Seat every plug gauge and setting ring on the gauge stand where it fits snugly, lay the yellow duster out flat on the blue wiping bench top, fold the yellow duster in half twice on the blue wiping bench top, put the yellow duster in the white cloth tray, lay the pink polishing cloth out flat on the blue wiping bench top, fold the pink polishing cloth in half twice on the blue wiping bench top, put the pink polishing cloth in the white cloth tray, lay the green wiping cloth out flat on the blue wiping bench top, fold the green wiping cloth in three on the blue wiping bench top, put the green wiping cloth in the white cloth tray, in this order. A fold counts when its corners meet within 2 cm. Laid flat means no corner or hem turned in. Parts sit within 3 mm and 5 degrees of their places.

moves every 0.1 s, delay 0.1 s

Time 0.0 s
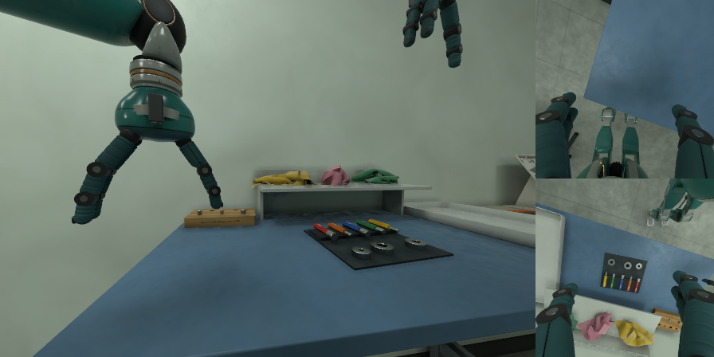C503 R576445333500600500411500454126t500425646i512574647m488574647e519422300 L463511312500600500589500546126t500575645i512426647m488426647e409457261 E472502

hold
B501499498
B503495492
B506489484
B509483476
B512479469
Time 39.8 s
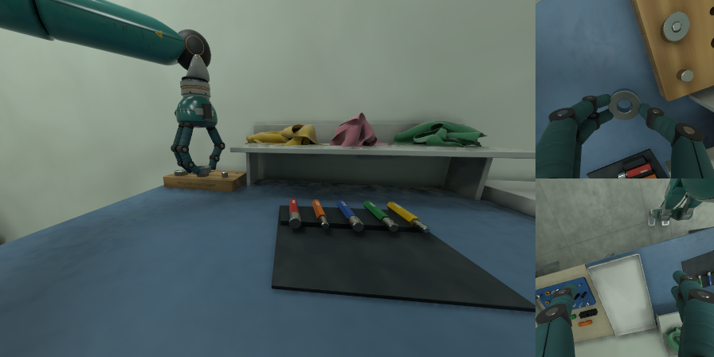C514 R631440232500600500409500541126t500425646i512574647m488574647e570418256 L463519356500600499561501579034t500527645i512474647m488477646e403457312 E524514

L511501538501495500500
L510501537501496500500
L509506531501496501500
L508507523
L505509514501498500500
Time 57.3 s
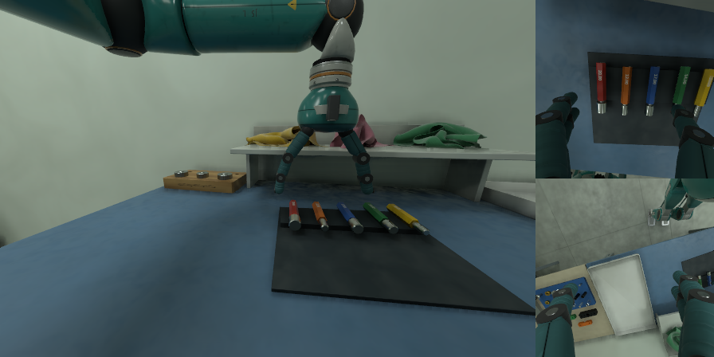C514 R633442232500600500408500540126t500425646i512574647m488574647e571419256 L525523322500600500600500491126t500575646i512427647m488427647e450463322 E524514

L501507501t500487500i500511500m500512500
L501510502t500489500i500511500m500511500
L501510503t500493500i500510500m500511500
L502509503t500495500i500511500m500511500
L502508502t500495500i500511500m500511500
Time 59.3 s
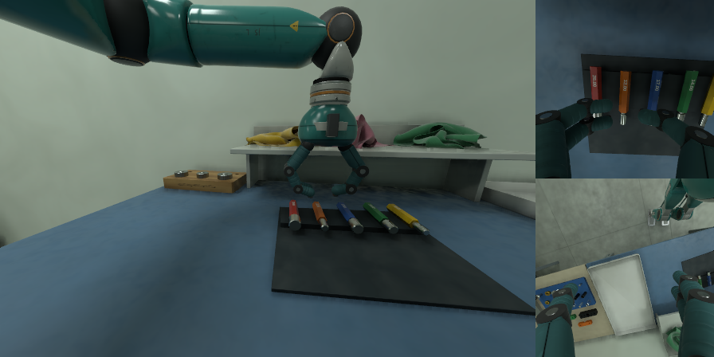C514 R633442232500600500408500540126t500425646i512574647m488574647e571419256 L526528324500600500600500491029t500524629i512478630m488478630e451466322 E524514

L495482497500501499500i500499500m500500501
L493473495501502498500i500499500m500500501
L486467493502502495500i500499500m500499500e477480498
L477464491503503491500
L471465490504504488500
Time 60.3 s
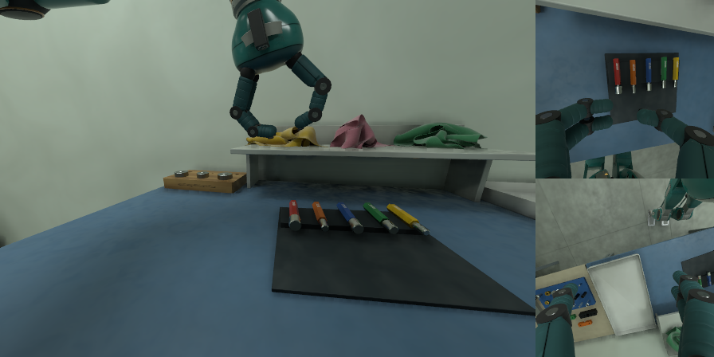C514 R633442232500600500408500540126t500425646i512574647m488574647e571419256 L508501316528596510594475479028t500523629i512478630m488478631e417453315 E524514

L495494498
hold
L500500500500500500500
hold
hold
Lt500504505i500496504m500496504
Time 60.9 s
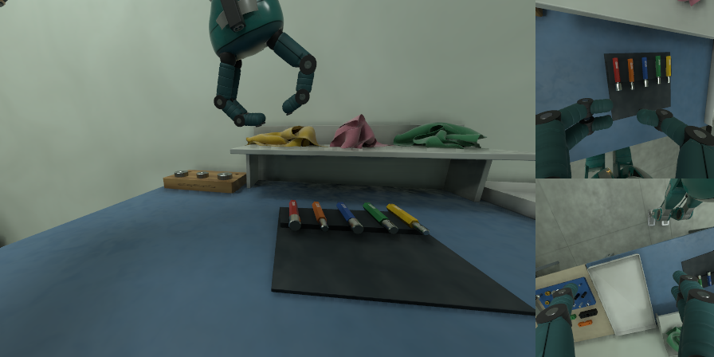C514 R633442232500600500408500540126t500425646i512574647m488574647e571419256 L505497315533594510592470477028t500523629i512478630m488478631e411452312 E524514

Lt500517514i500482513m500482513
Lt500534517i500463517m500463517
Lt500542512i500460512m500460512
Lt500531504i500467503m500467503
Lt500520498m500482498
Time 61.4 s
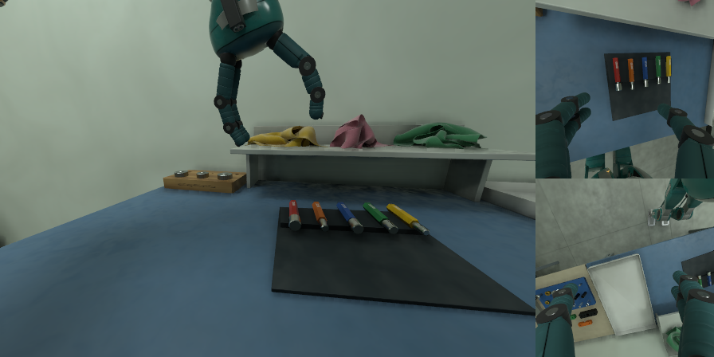C514 R633442232500600500408500540126t500425646i512574647m488574647e571419256 L505497315533594510592470477106t500562648i512439648m488438648e411452312 E524514

Li500492499
Lm500497499
hold
L501501501
L502502502500499498500
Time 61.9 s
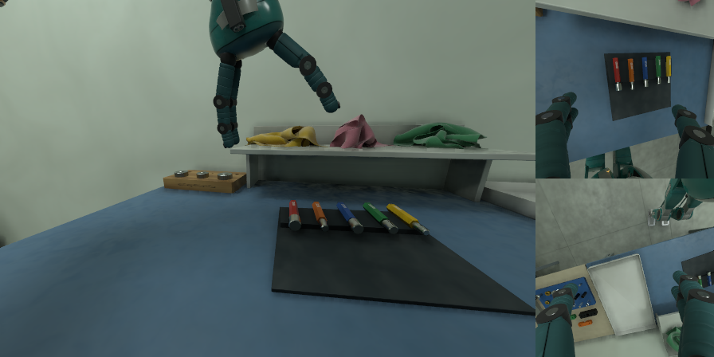C514 R633442232500600500408500540126t500425646i512574647m488574647e571419256 L505497315533594510592470477126t500575645i512426647m488426646e411452312 E524514

L504504504499498495500
L507506506499497493500
L509508509498496491500
L510509511498495488500e489507496
L511510513498494486500
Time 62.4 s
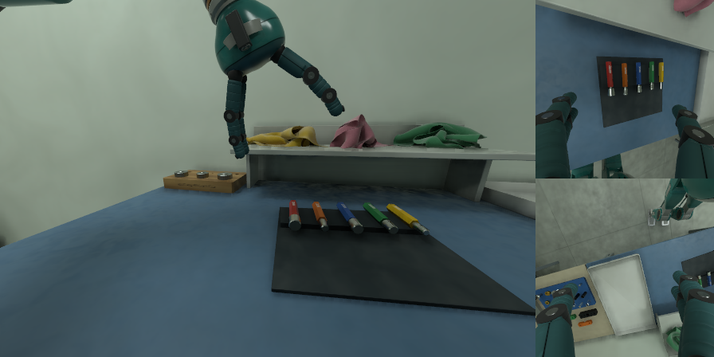C514 R633442232500600500408500540126t500425646i512574647m488574647e571419256 L509500318544589510589458482126t500575645i512426647m488426646e409455311 E524514

L510511514498494484500
L509510516498493483500
L507510517498493482500
L504509517498493481500
L501509517499493480500
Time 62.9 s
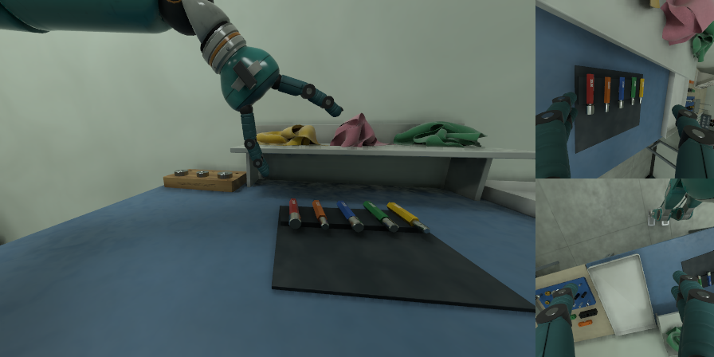C514 R631440232500600500409500541126t500425646i512574647m488574647e570418256 L513504327568573513574433494126t500575645i512426647m488426646e400459310 E524514

L498508515500494480500
L494506513500495480500
L491504510500496481500e483503486
L488503506500497482500
L485501502500498482500
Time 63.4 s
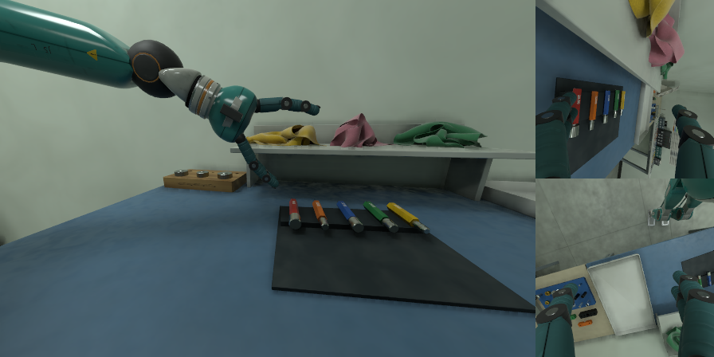C514 R631440232500600500409500541126t500425646i512574647m488574647e570418256 L511507334587545520545411500126t500575645i512426647m488426646e390464303 E524514

L483501499500499483500
L482499496501500484500
L482499492501501486500
L482499489500502487500e489499489
L483497489500503488500
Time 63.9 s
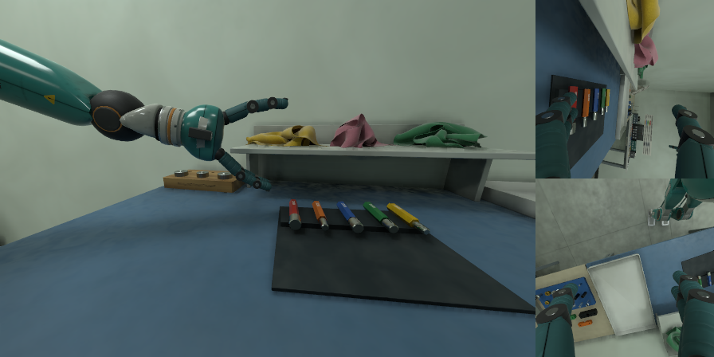C514 R631441232500600500409500541126t500425646i512574647m488574647e570418256 L501506332596518521518402500126t500575645i512426647m488426646e383464296 E524514

L484498489500503490500
L486497489500503492500
L489498490499503493500
L491499492499502495500
L494499495500501497500
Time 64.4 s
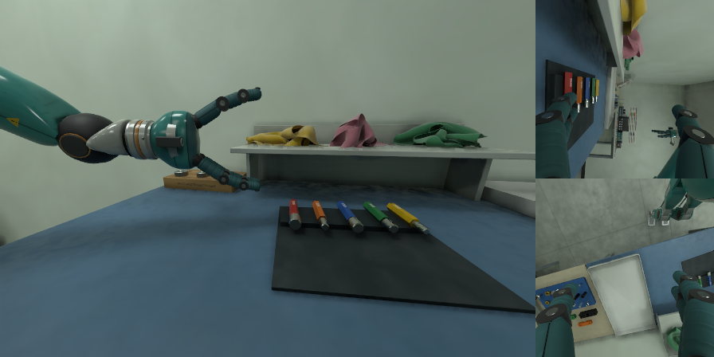C514 R631441232500600500409500541126t500425646i512574647m488574647e570418256 L493505326599501516501400500126t500575645i512426647m488426646e379462291 E524514

L497499497
hold
hold
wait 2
R500500499499501500500
R502499497498502499500
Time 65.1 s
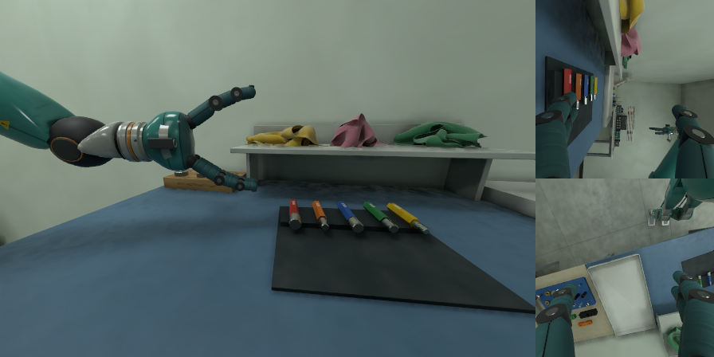C514 R631441232500600500409500541126t500425646i512574647m488574647e570418256 L493504325599500515500400500126t500575645i512426647m488426646e379462290 E524514

R503498494497502497500
R504497491495504496500e504507504
R504496489493505496500
R505495487491506495500e508512507
R504493484490507494500e509515508
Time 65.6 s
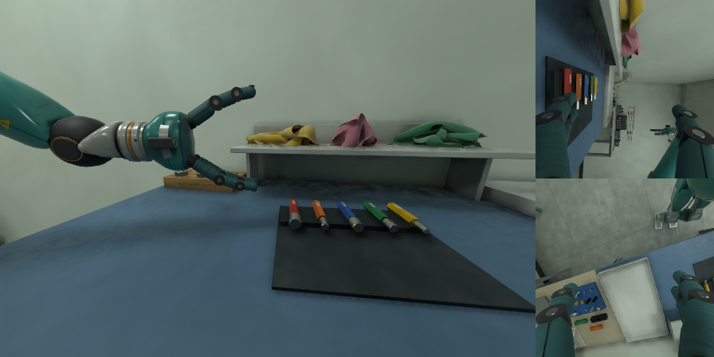C514 R633439228506599491412509546126t500425646i512574647m488574647e571420258 L493504325599500515500400500126t500575645i512426647m488426646e379462291 E524514

R504491483488508493500
R503490483486509492500e510521509
R501485483484510491500e512523509
R500483484483510490500e513525509
R497479485481510489500e512525508
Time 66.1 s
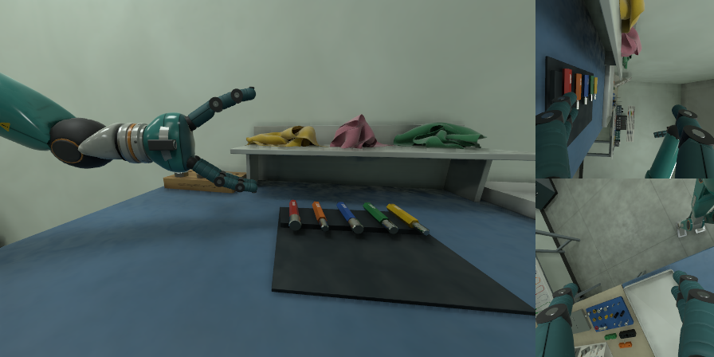C514 R636433217518591462425538554126t500425646i512574647m488574647e579434262 L494505324599500516500400500126t500575645i512426647m488426646e380463288 E524514

R494478488479511489500e513530508
R491474492477511488500e514532507
R487472497476511487500e513533506
R484473505474511486500e513538506
R480470512473511485500e513538503
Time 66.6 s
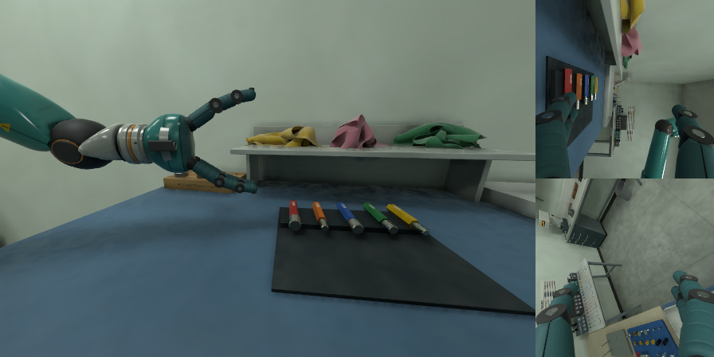C514 R632420213525564428446571545126t500425646i512574647m488574647e585447266 L494506324599500516500400500126t500575645i512426647m488426646e380463288 E524514

R476472520472510485500e514540502
R473476529470510485500e514544500
R470480538469509485500e513545497
R467485546468508485500e512544493
R465495555466508484500e511548491
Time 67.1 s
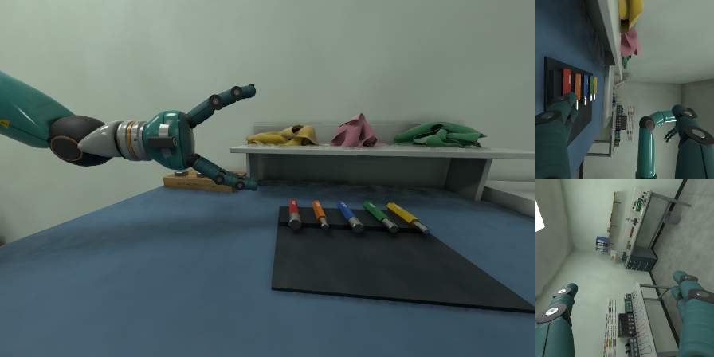C514 R613403230520503402479598499126t500425646i512574647m488574647e591472266 L493504325599500515500400500126t500575645i512426647m488426646e379462290 E524514

R462505562466508484500e511548488
R454516566466510486500e511548485
R440527563468518490500e510543482
R425538555475530493500e509536482
R420545543488538495500e508525485
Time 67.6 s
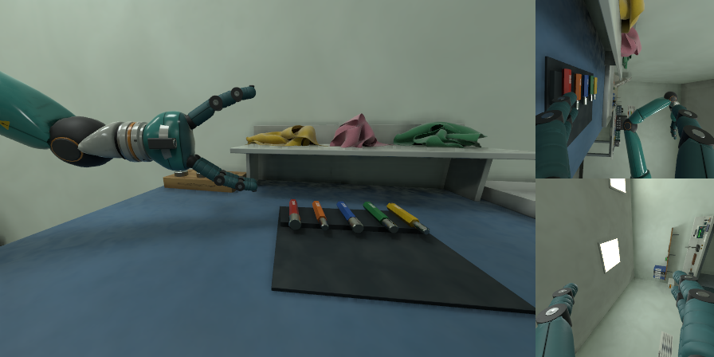C514 R588410260494448415493586449126t500425646i512574647m488574647e595492260 L493504325599500515500400500126t500575645i512426647m488426646e379462290 E524514

R422549534500539495500e507515489 L500501500
R424551528509537493500e506505493
R426552523517532489500e505497498
R427551517524526485500e503487504
R429550513530520482500e501476509
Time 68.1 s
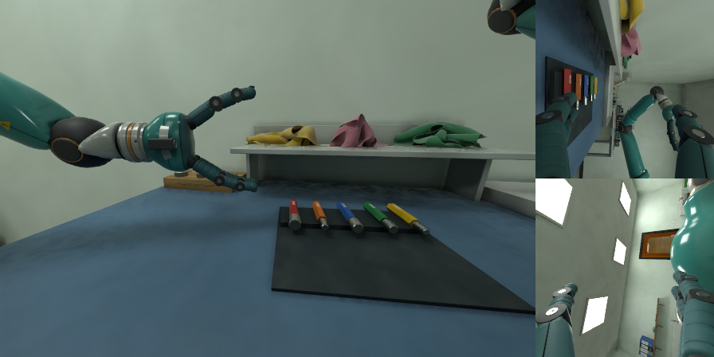C514 R545438277438460432475592469126t500425646i512574647m488574647e598500255 L493505325599500515500400500126t500575645i512426647m488426646e379462291 E524514

R435549510534513480500e499466512
R445551510537508478500e497461514
R458551511539504478500e497460513
R471551514539500478500e496459511
R484548517538496479500e495460509
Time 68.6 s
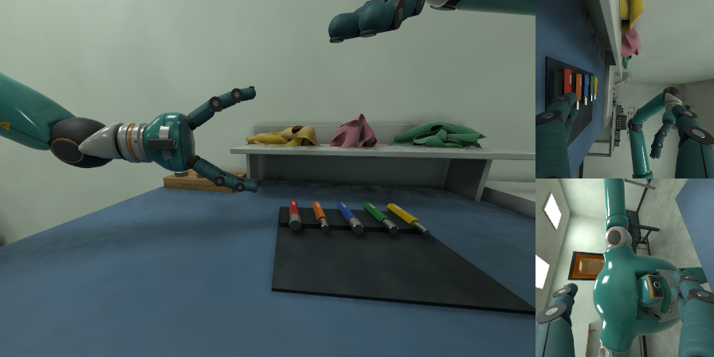C514 R515468284425528440509594533126t500425646i512574647m488574647e596485261 L493505325599500515500400500126t500575645i512426647m488426646e379462291 E524514

R495543520536493479500e495462506
R504539523532492479500e495466504
R511532524529490480500e495468503
R516526524527489481500e495470501
R520519524523489482500
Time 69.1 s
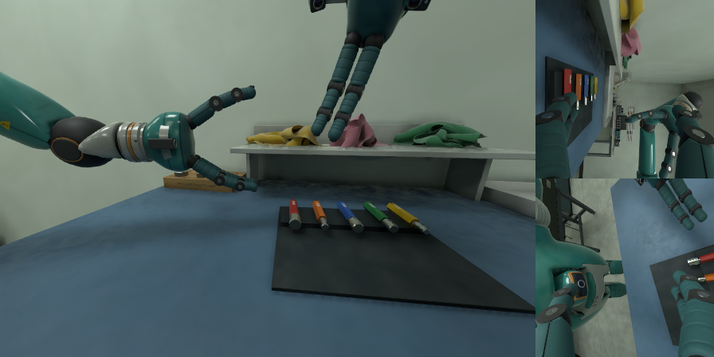C514 R516490296454581465527551582126t500425646i512574647m488574647e593466265 L493505325599500515500400500126t500575645i512426647m488426646e379462291 E524514

R521513523520489483500e495475499
R521511522517489483500
R521505520515490485500e496479498
R519503517513492487500
R517500514511493489500
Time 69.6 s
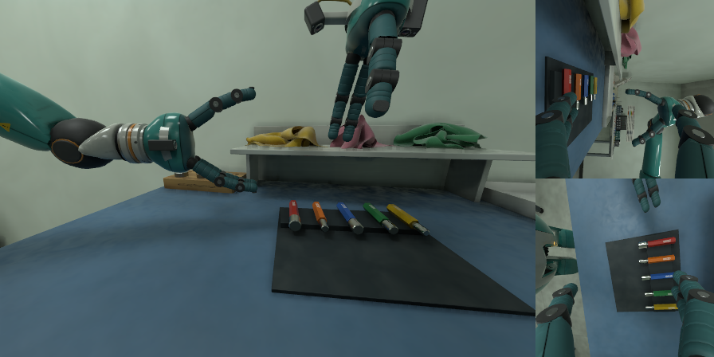C514 R531498309488599491516511598126t500425646i512574647m488574647e592454264 L494506324599500516500400500126t500575645i512426647m488426646e380463288 E524514

R514500511508494490500
R510499509505496492500e497490499
R506499506503497495500
R503499503502498498500
hold
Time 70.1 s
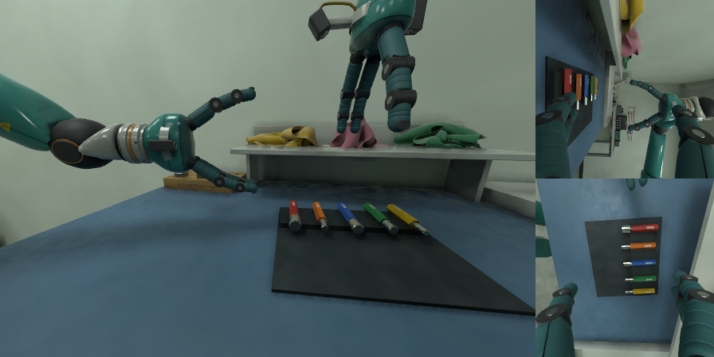C514 R536498313500600499509501600126t500425646i512574647m488574647e591450264 L494506324599500516500400500126t500575645i512426647m488426646e380463288 E524514

hold
R500500500
hold
R499501501t500507500i500494500m500493500 Lt500493500i500506499m500507500
R497505502t500508501i500497501m500497501 Lt500487500i500512499m500513500
R494511504t500512504i500491503m500491503 Lt500488500i500511499m500512500
R492517508500501500500t500502499i500496499m500496499 L499500500t500491500i500511500m500511500
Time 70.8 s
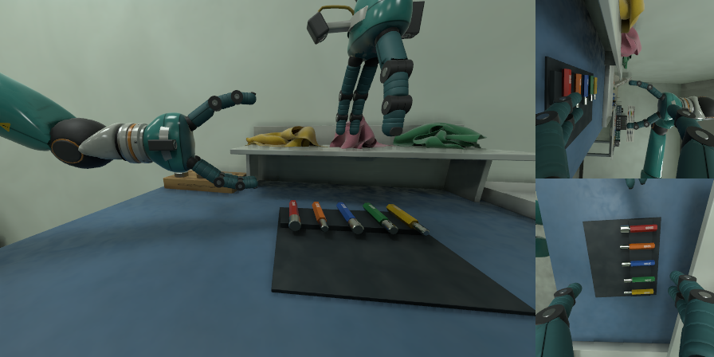C514 R535499314500600500509500600121t500432646i512570647m488570647e591451264 L494506324599500516500400500113t500566646i512436647m488436647e380463288 E524514

R490521510t500500499i500498499m500498499 L498500499t500493500i500512500m500512500
R490523510i500500498m500500498 L497500499t500495500i500512500m500512500
R490524509t500501499i500498499m500498499 L497500499t500495500i500512500m500512500
R491524510t500506501i500495501m500495501 Lt500493500i500512500m500512500
R492525510t500521502i500483502m500483502 L498500500t500492500i500512500m500512500
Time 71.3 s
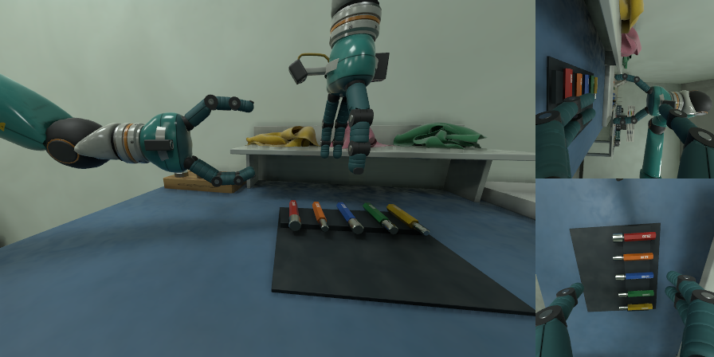C514 R530512319500600500510500600111t500436646i512564647m488563647e584458268 L493506324599500516500400500083t500555646i512454647m488455647e380462288 E524514

R493525509t500502500i500498500m500498500 L498500500t500491500i500512500m500512500
R494526507t500508501i500493501m500493501 L498500500t500491500i500512500m500512500
R496526506t500490498i500508498m500508498 L498500499t500491500i500510500m500510500
R497525505 L498501500t500491500i500505500m500505500
R497518504t500492498 L499501500t500489500i500504500m500504500
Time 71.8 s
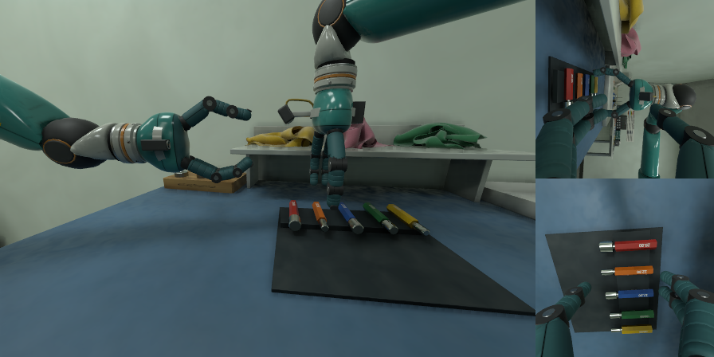C514 R527525323500600500510500600100t500441647i512558648m488558648e581464271 L492506324599500516500400500056t500543646i512469647m488470647e380462287 E524514

R497511502 Lt500488500m500502500
R499505501i500501500 Lt500495499i500505499m500506499
Rm500501500 Lt500498500i500501500m500501500
L500500500t500497500
Lt500497500
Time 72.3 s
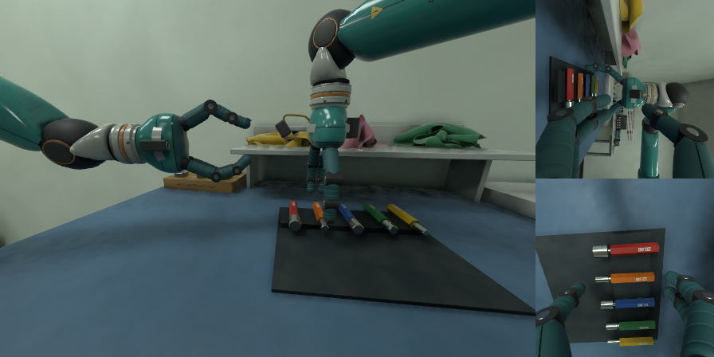C514 R526529324500600500510500600110t500436646i512563646m488563646e579467271 L491506324599500516500400500042t500532646i512473646m488474646e380462287 E524514

hold
Lm500499500
R500502500
R500505499
R500509499
R500512500
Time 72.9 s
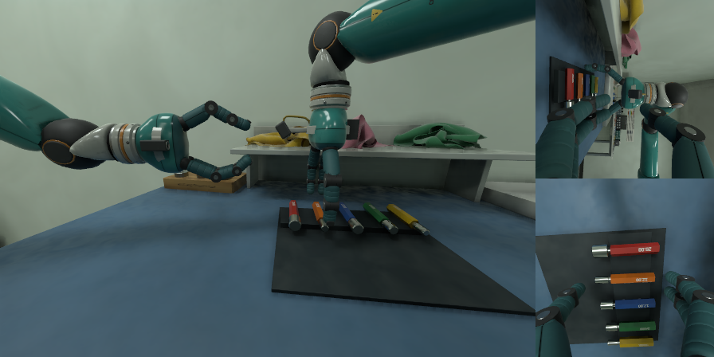C514 R526530323500600500510500600110t500436646i512563647m488563646e580468271 L491506324599500516500400500040t500530646i512473647m488472647e380462287 E524514

R500513500
R500512500
R499509500
hold
hold
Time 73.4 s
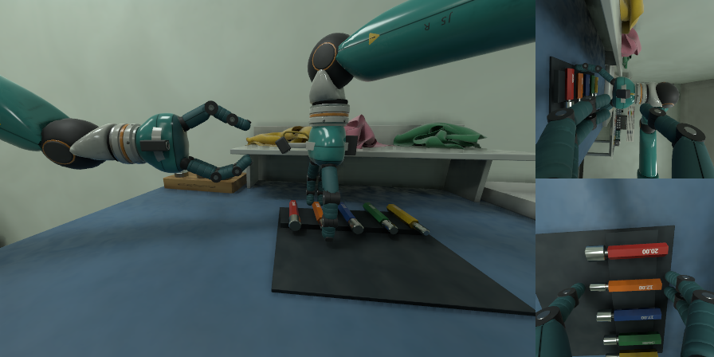C514 R526536323500600500510500600110t500436646i512563647m488563646e579471271 L491506324599500516500400500040t500530646i512473647m488472647e380462287 E524514

hold
Rt500505500i500495500m500494500
hold
Ri500495500m500494500
Rt500502500i500495500m500494500
Rt500502500i500495500m500494500
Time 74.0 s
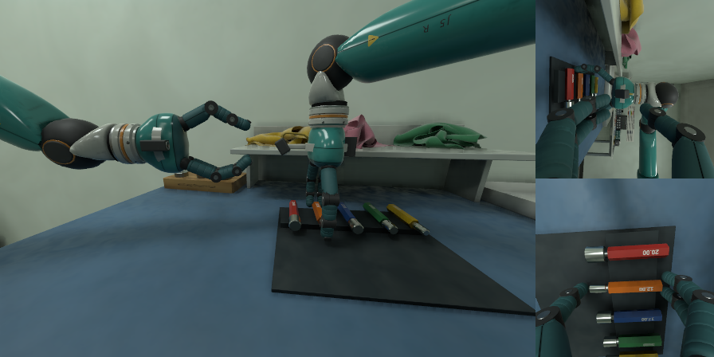C514 R526536323500600500510500600100t500441646i512558646m488557646e579471271 L491506324599500516500400500040t500530646i512473647m488472647e380462287 E524514

Rt500502500i500495500m500494500
Rt500503500i500495500m500494500
Rt500504500i500495500m500499500
Rt500499500i500494500
Rt500504501i500497501m500495501
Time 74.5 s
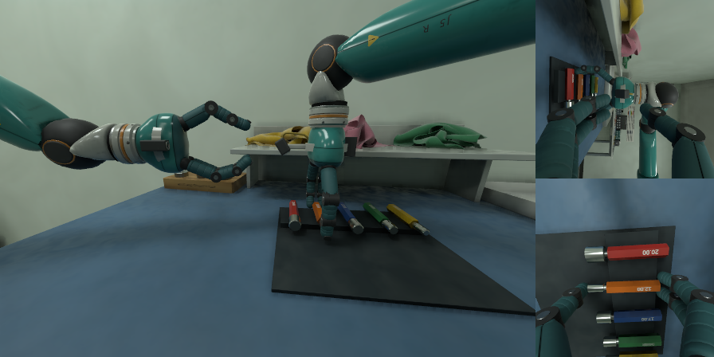C514 R526536323500600500510500600093t500443645i512552646m488552646e579471271 L491506324599500516500400500040t500530646i512473647m488472647e380462287 E524514

Rt500510501i500493501m500491501
Rt500517501i500490501m500488501
Rm500489500
Rt500516500i500488500m500488500
R500497500
R500493499
R499490499m500487500
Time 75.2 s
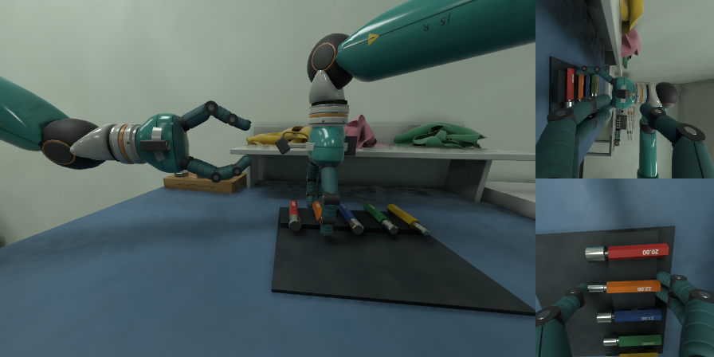C514 R526535323500600500510500600090t500444646i512551647m488550647e579471271 L491506324599500516500400500040t500530646i512473647m488472647e380462287 E524514

R499490499
R499491499
R500493499
hold
hold
